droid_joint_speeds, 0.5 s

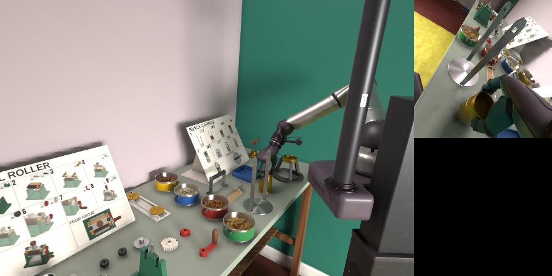R joints 17 67 59 107 -27 39 -81, 349 269 83, 0 0 -100, -59 81 0, 50, tips 15 14 124, 24 79 125, 6 79 125, -10 41 62, -21 39 56. Torso joints 755. Base. Camera -717 520 582, 95 2 -30, 3 -100 2

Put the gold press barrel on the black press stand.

[0.10, -0.06, 0.25, -0.27, 0.05, 0.73, -0.40, 0.64, 0.000, 0.000, 0.000, 0.000, 0.000, 0.000, 0.000, 0.000, 0.000, 0.000, 0.002, -0.006, -0.001, 0.000, -0.004, 0.000, 0.000, 0.000, 0.000]
